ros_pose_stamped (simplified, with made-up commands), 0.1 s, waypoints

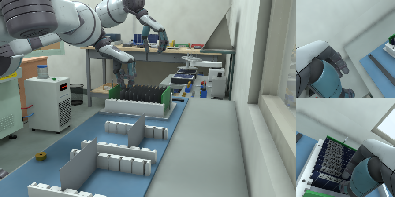R 710 96 109, 14 -5 -99, 91 -39 14, 0, tips 22 42 153, 24 71 154, 9 55 89. L 799 390 225, -1 0 -100, -97 26 1, 41, tips 22 -27 153, 30 -89 155, 6 -88 155. Base. Camera 885 -949 351, -8 96 -27, 100 9 2
right_pose: {position: {x: 0.7100, y: 0.0964, z: 0.1092}, orientation: {x: 0.832, y: 0.549, z: 0.043, w: 0.058}}
right_gripper: {position: 0.0001}
right_thumb: {thumb_x: 0.0216, thumb_y: 0.0422, thumb_z: 0.1529}
right_index: {index_x: 0.0245, index_y: 0.0707, index_z: 0.1539}
right_middle: {middle_x: 0.0089, middle_y: 0.0547, middle_z: 0.0888}
left_pose: {position: {x: 0.7985, y: 0.3903, z: 0.2254}, orientation: {x: 0.608, y: -0.794, z: -0.002, w: 0.002}}
left_gripper: {position: 0.0407}
left_thumb: {thumb_x: 0.0217, thumb_y: -0.0274, thumb_z: 0.1532}
left_index: {index_x: 0.0298, index_y: -0.0886, index_z: 0.1548}
left_middle: {middle_x: 0.0058, middle_y: -0.0885, middle_z: 0.1546}
base: {forward: 0.0000, left: 0.0000, turn_left: 0.000}

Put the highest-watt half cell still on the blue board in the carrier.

right_pose: {position: {x: 0.7109, y: 0.0865, z: 0.1242}, orientation: {x: 0.833, y: 0.549, z: 0.043, w: 0.058}}
right_gripper: {position: 0.0000}
right_thumb: {thumb_x: 0.0226, thumb_y: 0.0502, thumb_z: 0.1509}
right_index: {index_x: 0.0255, index_y: 0.0647, index_z: 0.1529}
right_middle: {middle_x: 0.0089, middle_y: 0.0547, middle_z: 0.0878}
left_pose: {position: {x: 0.7987, y: 0.3901, z: 0.2254}, orientation: {x: 0.608, y: -0.794, z: -0.002, w: 0.002}}
left_gripper: {position: 0.0411}
left_thumb: {thumb_x: 0.0215, thumb_y: -0.0267, thumb_z: 0.1532}
left_index: {index_x: 0.0298, index_y: -0.0895, index_z: 0.1549}
left_middle: {middle_x: 0.0058, middle_y: -0.0893, middle_z: 0.1546}
base: {forward: 0.0006, left: -0.0001, turn_left: 0.000}
